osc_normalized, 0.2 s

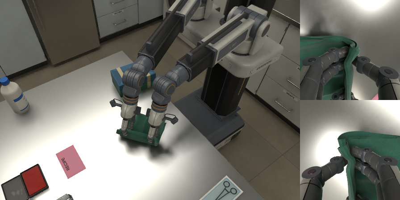R 728 211 918, 34 21 -92, -72 -57 -40, 0, tips 0 -7 144, 12 7 145, -12 8 145. L 661 296 916, 36 19 -91, 71 58 40, 0, tips 0 7 143, 12 -7 145, -12 -8 145. Camera 963 734 1810, -36 -53 -77, -82 57 0

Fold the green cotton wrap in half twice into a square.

[0.000, 0.000, 0.000, 0.000, 0.000, 0.000, 1.00, 0.000, 0.000, 0.000, 0.000, 0.000, 0.000, 0.000, 0.000, 0.000, 0.001, 0.001, -0.005, 0.000, 0.000, 0.000, 1.00, 0.000, 0.000, 0.000, 0.000, 0.000, 0.000, 0.000, 0.000, 0.000]
